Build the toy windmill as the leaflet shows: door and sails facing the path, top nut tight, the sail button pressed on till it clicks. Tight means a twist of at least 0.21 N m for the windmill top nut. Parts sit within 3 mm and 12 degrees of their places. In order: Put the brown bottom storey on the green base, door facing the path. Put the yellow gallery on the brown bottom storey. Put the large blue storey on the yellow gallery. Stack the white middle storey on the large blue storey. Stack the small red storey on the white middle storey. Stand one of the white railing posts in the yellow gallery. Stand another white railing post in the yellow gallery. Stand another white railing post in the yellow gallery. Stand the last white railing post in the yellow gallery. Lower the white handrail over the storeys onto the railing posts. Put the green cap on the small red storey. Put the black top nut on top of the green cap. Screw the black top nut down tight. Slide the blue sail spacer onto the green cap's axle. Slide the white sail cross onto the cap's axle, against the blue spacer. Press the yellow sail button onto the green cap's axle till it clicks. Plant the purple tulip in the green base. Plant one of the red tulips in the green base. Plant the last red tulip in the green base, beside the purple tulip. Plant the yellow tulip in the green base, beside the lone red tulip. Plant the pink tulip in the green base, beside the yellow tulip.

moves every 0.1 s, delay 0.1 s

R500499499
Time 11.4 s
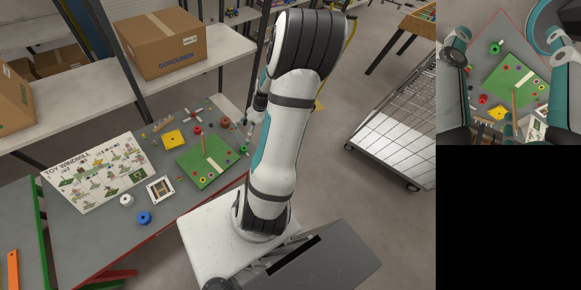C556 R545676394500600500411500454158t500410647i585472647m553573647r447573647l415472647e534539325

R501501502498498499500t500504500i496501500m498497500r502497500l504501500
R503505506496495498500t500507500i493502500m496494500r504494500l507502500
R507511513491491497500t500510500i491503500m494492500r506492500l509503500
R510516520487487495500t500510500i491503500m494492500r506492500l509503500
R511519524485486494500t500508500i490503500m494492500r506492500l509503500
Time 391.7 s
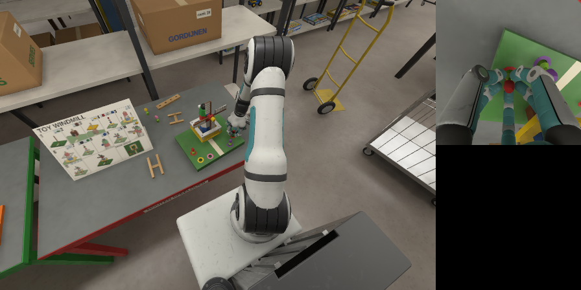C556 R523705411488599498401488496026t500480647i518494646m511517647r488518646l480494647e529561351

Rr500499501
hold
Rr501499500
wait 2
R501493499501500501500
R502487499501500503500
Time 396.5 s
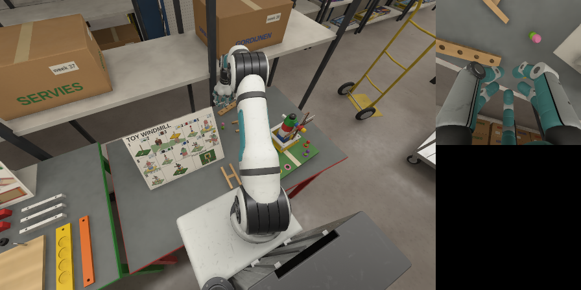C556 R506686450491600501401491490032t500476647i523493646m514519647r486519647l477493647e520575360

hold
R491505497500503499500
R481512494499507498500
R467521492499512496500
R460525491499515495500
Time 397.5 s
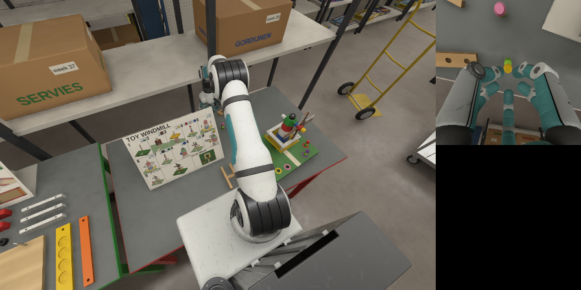C556 R488698446500600500402500519032t500476647i523493646m514520647r486519647l477493647e508582362

hold
hold
hold
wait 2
R502499500
hold
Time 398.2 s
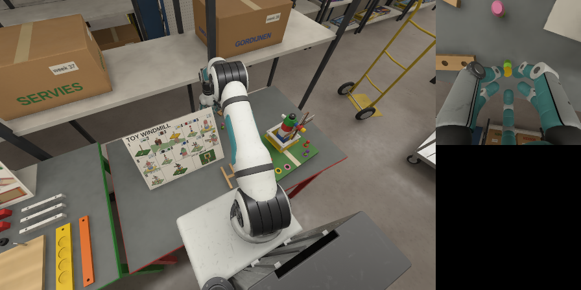C556 R487700446500600500402500519032t500476647i523493646m514520647r486519647l477493647e508583362

hold
hold
R501507498
R502515498
R502517499499500500500
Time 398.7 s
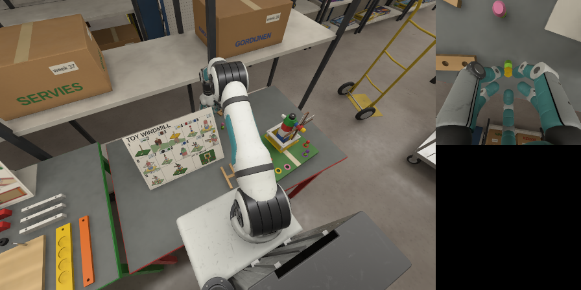C556 R488702446500600500402500519032t500476647i523493646m514520647r486519647l477493647e508584362

R501514501
R501512500
R500509499
R500504499
hold
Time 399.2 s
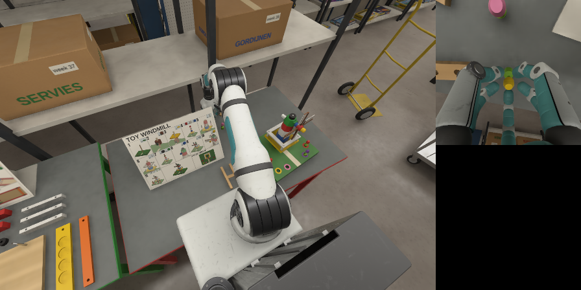C556 R488710446500600499402500519032t500476647i523493646m514520647r486519647l477493647e508589364

R501499499
Rt500504500i497501500m498497500r502497500l503501500
Rt500506500i496501500m497496500r503496500l505501500
Rt500506500i496501500m497496500r503495500
Rt500506500i495501500m497495500r503495500l505502500
Rt500506500i495502500m497495500r503495500l505502500
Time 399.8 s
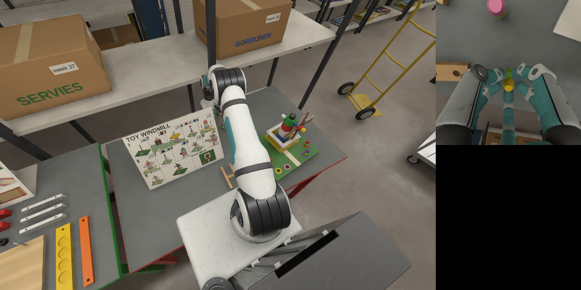C556 R488710446500600500402500519023t500481647i520494647m512516647r489516647l481494647e508590364

Rt500506500i495502500m497495500r503495500l505502500
Rt500502500i495502500m496495500l505502500
Rt500500499i495502500m499499499r501499499l506502500
Rt500505498i496501498m497495497r504495497l504501498
Rt500509496i492502495m494491494r507491494l508502494
